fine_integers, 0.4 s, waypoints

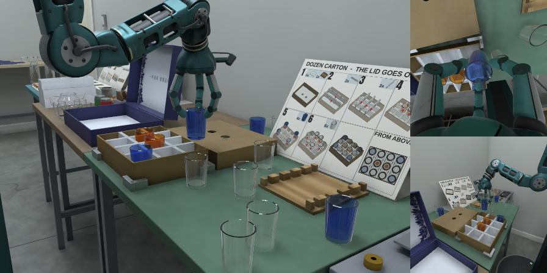R 414 -21 163, -1 -1 -100, -80 -59 1, 47, tips 0 -32 152, 27 16 152, -28 16 152. Base. Camera -220 -672 363, 69 67 -28, 70 -71 0
41432,-2101,16295,27961,-14123,-31,4735,0,-3171,15175,2726,1574,15172,-2834,1636,15204,0,0,0

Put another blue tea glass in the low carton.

41856,450,14441,28094,-14039,5,3255,0,-2441,14956,1926,974,14871,-1934,936,14904,-6,0,-2
